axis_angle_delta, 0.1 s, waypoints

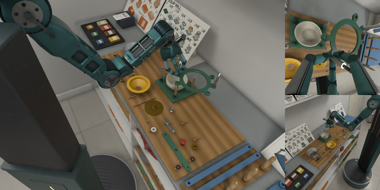R 375 -410 220, -11 -43 -89, -95 -22 23, 6, tips 0 -10 151, 9 5 152, -11 6 151. Base. Camera -348 -338 864, 65 8 -76, 13 -99 0

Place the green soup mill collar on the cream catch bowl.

position: 6.6 1.6 3.0; rotation: -0.13 0.04 -0.99 15.6; gripper: 2.1; thumb: -0.1 2.3 -1.5; index: -3.3 -1.4 -2.7; middle: 2.9 -1.7 -2.3
base: 0.0 0.0 0.0
